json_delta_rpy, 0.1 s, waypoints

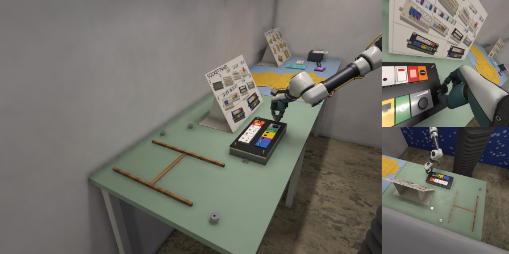R 246 -640 73, -2 -2 -100, 21 -98 2, 8, tips 18 31 124, 18 64 125, 7 45 63, -10 43 56, -22 42 51. Base. Camera 667 354 599, -2 -87 -48, -100 5 -4

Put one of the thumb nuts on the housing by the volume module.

{"arm": {"position": {"x": -1.4, "y": 0.5, "z": -0.6}, "rotation": {"roll": -0.4, "pitch": 0.3, "yaw": 0.0}, "grip": 0.00, "thumb": {"thumb_x": 3.2, "thumb_y": 27.6, "thumb_z": -11.5}, "index": {"index_x": 2.0, "index_y": -27.9, "index_z": -11.9}, "middle": {"middle_x": 0.0, "middle_y": -0.7, "middle_z": -0.2}, "ring": {"ring_x": -0.2, "ring_y": 0.3, "ring_z": -0.3}, "little": {"little_x": 0.7, "little_y": -1.0, "little_z": 0.0}}, "base": {"forward": 0.0, "left": 0.6, "turn_left": -0.1}}
